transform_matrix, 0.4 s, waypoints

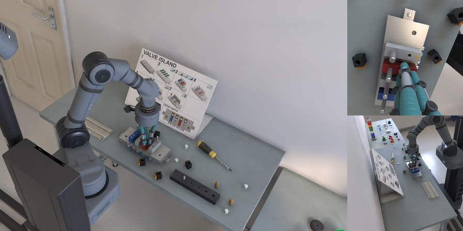R 402 -14 931, 0 0 -100, -56 -83 0, 15. Base. Camera -434 -606 2087, 63 35 -69, 55 -83 7
matrix: 0.826 -0.564 0.001 0.402 -0.564 -0.826 -0.001 -0.014 0.001 0.000 -1.000 0.931; gripper: 0.015
base: 0.000 0.000 0.000

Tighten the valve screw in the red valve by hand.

matrix: 0.957 0.292 0.003 0.403 0.292 -0.957 0.000 -0.015 0.003 0.001 -1.000 0.931
